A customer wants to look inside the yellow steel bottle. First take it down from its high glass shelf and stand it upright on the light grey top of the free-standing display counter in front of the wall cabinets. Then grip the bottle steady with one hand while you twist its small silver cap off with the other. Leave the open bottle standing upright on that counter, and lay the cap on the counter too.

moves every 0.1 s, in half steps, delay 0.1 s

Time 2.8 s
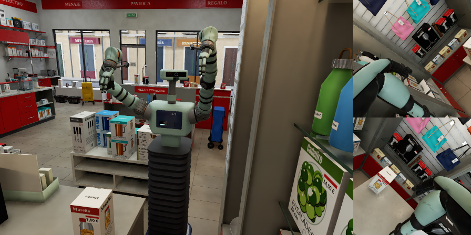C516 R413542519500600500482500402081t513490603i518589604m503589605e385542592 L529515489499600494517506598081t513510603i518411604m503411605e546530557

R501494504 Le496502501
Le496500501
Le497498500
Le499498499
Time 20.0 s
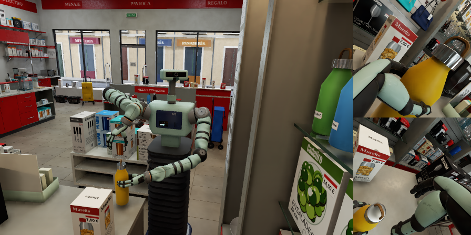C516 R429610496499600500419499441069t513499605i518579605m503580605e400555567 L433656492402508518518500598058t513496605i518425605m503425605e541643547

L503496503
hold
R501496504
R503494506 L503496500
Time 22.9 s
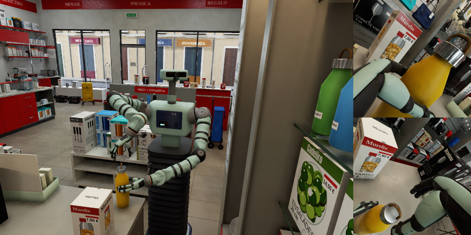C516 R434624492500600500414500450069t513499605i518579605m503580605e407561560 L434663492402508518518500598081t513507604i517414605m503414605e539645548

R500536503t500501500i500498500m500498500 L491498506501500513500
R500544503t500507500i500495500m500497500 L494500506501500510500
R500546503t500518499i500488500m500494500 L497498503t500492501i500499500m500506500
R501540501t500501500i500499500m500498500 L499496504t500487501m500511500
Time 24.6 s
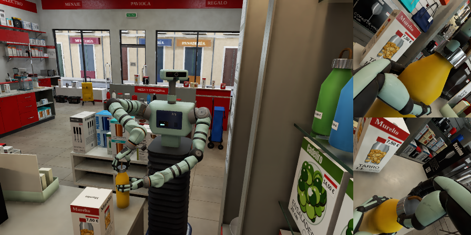C516 R434641492500600500414500449036t514517604i518564605m503566605e407571556 L432663493402500518518500598059t513496605i517424607m503425605e536646550

R500496503500494500500
R501496501500494500500
R501496501500490500500
R501496504500484500500
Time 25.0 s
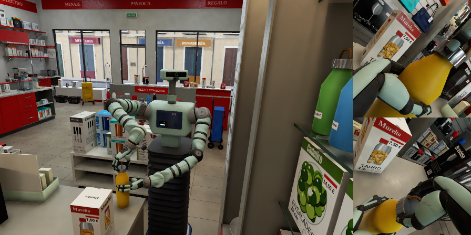C516 R434641492500600500417500445035t515516604i519563605m503565605e406571557 L432663493402500518518501598059t513496605i517424607m504425605e535646550

R501496504500480500500
R501496504500474500500t498536485
R501496504500470500500
R501496501500468500500
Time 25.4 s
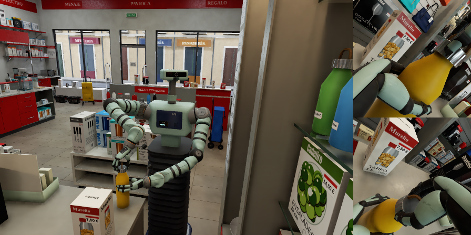C516 R434641492500600500427500432035t519517604i518564605m502565605e402572558 L432663492401500517517501599059t513495605i517424607m504424605e536646550

R501496501500466500500t494535486i499473491 Li500515501
R501496504500464500500
R501496504500460500500t491534486
R501496504500456500500
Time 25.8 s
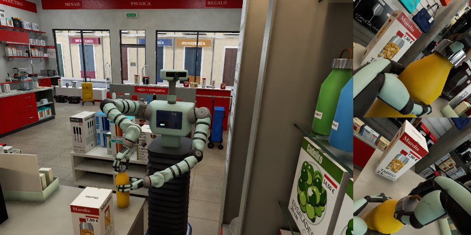C516 R434641492499600500443500418033t522518604i517563605m502564605e396573561 L432663492401500517517501599059t514495605i518423607m504424605e535646551

R501496504499466499500
R500496503500482497500t488534486m503486495
R501498501
Rt488534485
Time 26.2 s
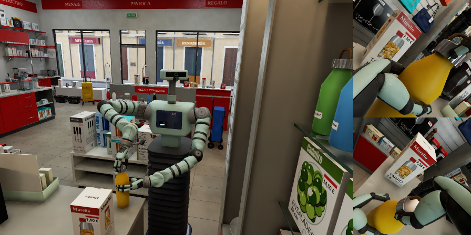C516 R434641492500600500462500408033t519518604i518562605m503565605e391575564 L432663493401500517517501599059t514495605i518423607m504424605e535646551

hold
R500498503499492501500t500519495i499489497m500491498 Lt501460491
R497498503500480500500t510501501i499503500m499499500
R499498504501458501500t510501501i499504501m499500500
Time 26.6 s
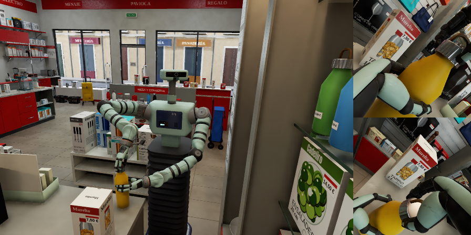C516 R435641492500600499467499406034t505515603i519559605m505566605e390576564 L431663493402500517517500598059t514495605i518423607m503424605e535646550

R499498504501434501500t509501500m499500500
R499498501501420499500t500505500i499499500 L504498501
R499498501501414499500t496513498i499492498m499497499 L501496501
R499496501499414499500t495523495i499486496m500493498
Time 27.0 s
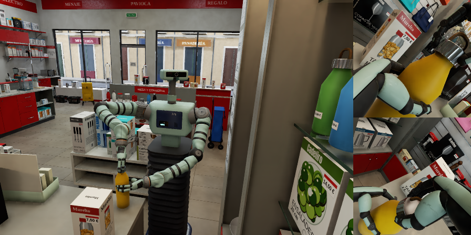C516 R435641492499600501517501401038t516514604i518563606m504567605e383580569 L432663492402500518518500598059t513495605i518422607m503424605e535646550

R499496501499414499500t498533489i499479494m500489497 L504496504
R500496500499414499500t499534488
R501496499499414499500t498532489i500482495
R501496499499414499500t497529491i500484496m501491498
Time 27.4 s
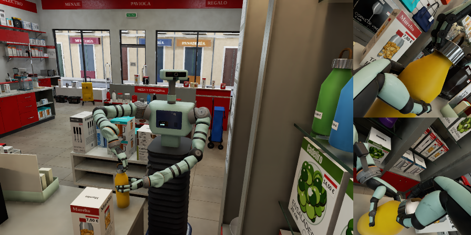C516 R434641492499600501568501426033t515517604i517560605m503565605e380588570 L432663492402501517517500598059t514494605i517421607m503423605e535646550

R501498499499414499500t496525493i500487497m501493499 L503496506
R504498499500414500500t495520495i499491498m500495499 Lt499462491m501517499
R506496500500414500500t494515497i499494499m500496500
R506496500500424500500t494511497i499496499m500497499e590524446
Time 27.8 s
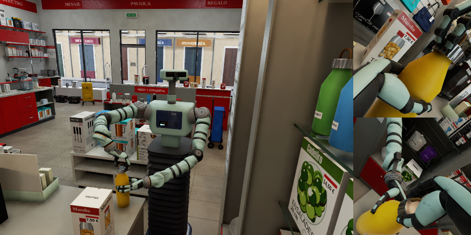C516 R434640492499600500600501490034t514516605i519560605m504565605e389596563 L432663492402500517517499598059t515493605i517420606m503423605e536645550

R506498500500442500500t496509498i499498499m500498499 Lt497462491
R503500503500462500500t498505500i500498500m500499500e564512471
R504498504500480500500t501500500i500499500
Rt500499500i500499500m500501500
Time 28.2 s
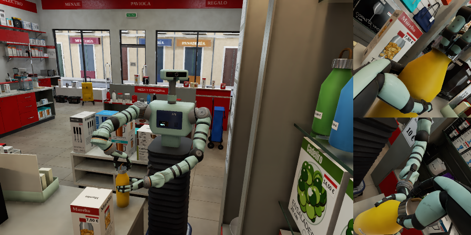C516 R434640492500600499596500528036t514515605i519561605m504567605e404600555 L433663492402500517517499598059t516494605i517420606m503423605e536646550

R503500503t499499500i500501500 Lt495462490m501517498
Rt498499500i500502500m500503500
R503498503500498500500t497499500i500503500m500503500
Rt496493500i500510500m500508500
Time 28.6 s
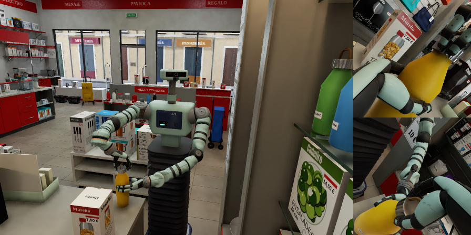C516 R434640492500600500596500529042t516511605i519563605m504568605e405600554 L432663492402500517517499598059t514494605i517421607m504423605e536646550

R504496501t496487499i499517499m500513500
Rt497486499i499514500m500510500
Rt499493500i499507500m500505500
Rt500499500m500499500
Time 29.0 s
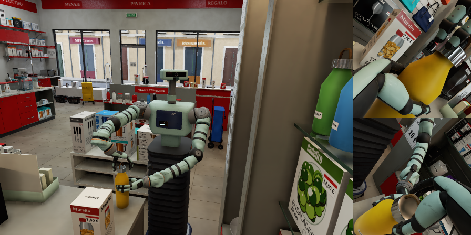C516 R434640492500600500595500530068t512498604i518579605m504580606e406600554 L432663492402500518518500598059t512494605i518422607m504423605e535646550

Rt501503500i500499500
R503498506 L504496501
Lt501461491i500516501
hold
hold
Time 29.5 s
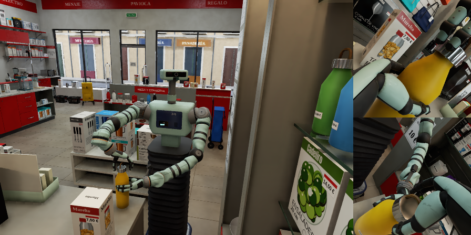C516 R434641492500600500595500530065t513501604i518578605m504578606e406600554 L432663492402500518518500598059t512494605i518422607m504423605e536646550

R503496503500512500500e493512504
R503496503500528500500
R500498506500556500500e440532533
R500498506500582500500
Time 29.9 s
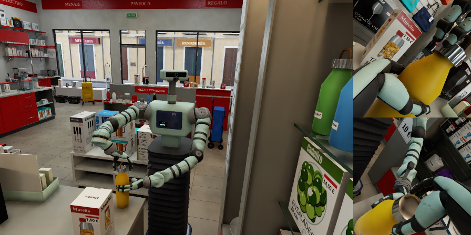C516 R435640492500600500599500514065t513501604i518578605m504578606e402602556 L432663492402500518518500598059t512494605i518422607m504423605e536646550

R499496504500594500500
R500496503499596499500
R503498503499596499500 Lt502461491i499515501m500517498
R506498503499596499500
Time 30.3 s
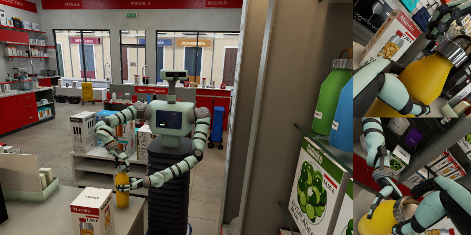C516 R434640492499600500584501446065t513501604i518578605m504578606e386606567 L432663493402500518518500598059t511494605i518422607m504423605e536646550

R504498501499596499500
R503496503499596499500
R503496503500596500500
R503496503500596500500 Lt503461491
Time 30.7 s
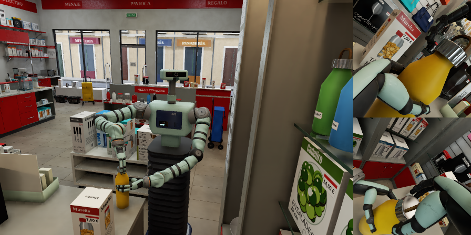C516 R434641492500600501526501404065t513501604i518578605m504578606e380601571 L432663492402500518518500598059t512494605i518422607m504423605e536646550

R504496501499596501500
R504496501499596501500
R504496501500596503500
R504496501501592501500
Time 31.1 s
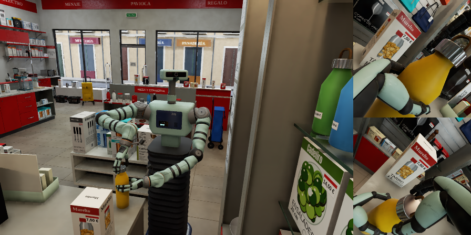C516 R434641492501600500455500411065t513501604i518578605m504578606e386596565 L432663492402500518518500598059t512494605i518422607m504423605e536646550

R503494503500572503500
R501494504500548503500t500504500i500497500m500498500
R501496504501526501500t500509500i500492500m500492500 Lt504460491m500517498
R500498503501512501500t500513500i500488500m500488500
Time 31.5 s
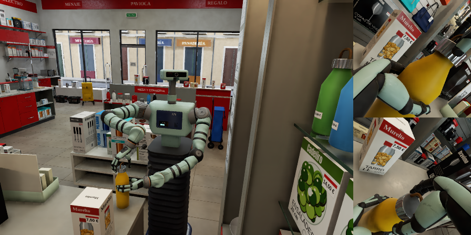C516 R434640492500600499419500441062t513502604i518577605m504577606e398590558 L432663492402500518518500598059t512494605i518422607m504423605e536646550

Rt500512500i500488500m500488500
Rt500503500i500498500m500499499
Rt501512498i499492499m500497499
Rt502525494i499484497m500493498
Rt503535488i499476494m500488497
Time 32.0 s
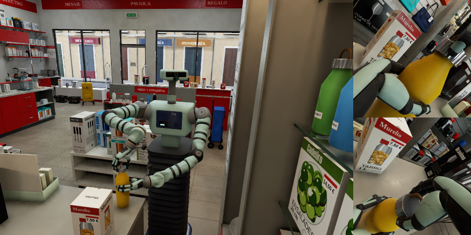C516 R434641492500600500417500444040t513515604i518567605m504568605e399589557 L432663492402500518518500598059t512494605i518422607m504423605e536646550

R501496504500498500500t503532489
R501496504500494500500t504535486i499472492m500484496
R503496503500486500500
R503496503500472500500t503533487m501485496
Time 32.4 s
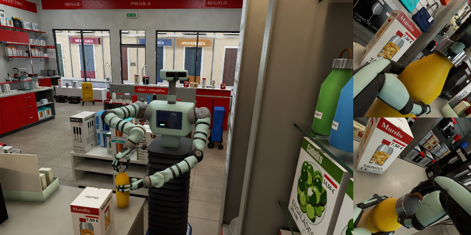C516 R434641492499600500419500441037t513517604i517567605m503566605e399590557 L432663492402500518518500598059t512494605i518422607m504423605e536646550

R501496504500446500500t502531489i500476494m501488497
R501496504501420499500t501527491i501479495m501489497
R500496503501406499500t500524493i500481496m501491498e440528544
R500498503499404499500t500521494i500483497m501492498 Le494498500
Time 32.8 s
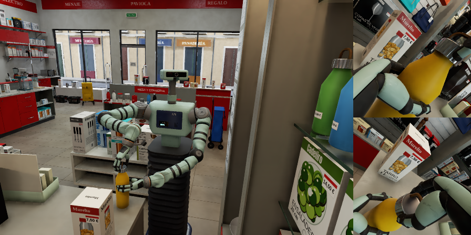C516 R435640492499600501455501411037t514516604i518566605m503566605e390594562 L432663492402500518518500598059t513494605i517422607m504423605e536646550

R500498503499404499500t499519495i499485497
R501498504500404500500t499518496i499486498m501493499 L503498503
R503496503500404497500t500518496
R503498500500404497500t501522494i500484497
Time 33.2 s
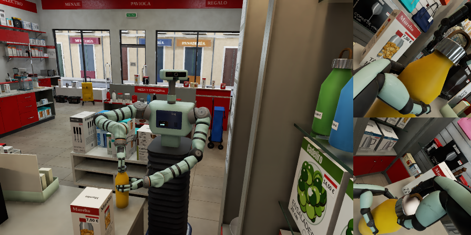C516 R434640493499600501527501404038t512515604i518566605m503566605e381599570 L432663493402500518518500598059t513494605i518422607m504423605e536646550

R503498500500406500500t502524494i500483497m501492498
R503498500500406500500t502527493i500482496m501491498
R504498501501404499500t502528492i499481496m501490498
R504498501501404499500
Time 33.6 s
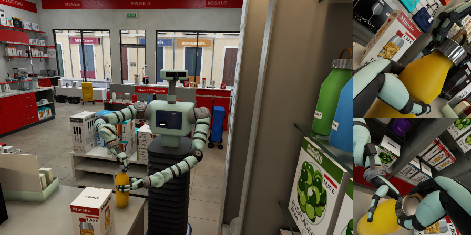C516 R434640492499600500584501445037t512515604i519565605m503565605e382604569 L432663492402500518518500598059t513494605i517422607m504423605e536646550

R504498501500404500500t502527493i498482496m501491498
R506496503500408500500t503526493i498483496
R506498503500426500500t503525494i499484497m500492498
R506498503500450500500t502523494i499485497m500493498
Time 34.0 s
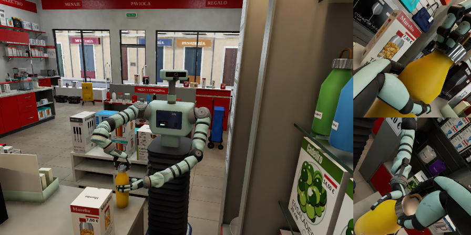C516 R434640492501600500599499512038t512515604i518565605m504565605e397603559 L432663492402500518518500598059t513494605i517422607m504423605e536646550

R504494504500474503500i499486497
R503490506t501522495
R503486506t501521495
R500486506e511504495
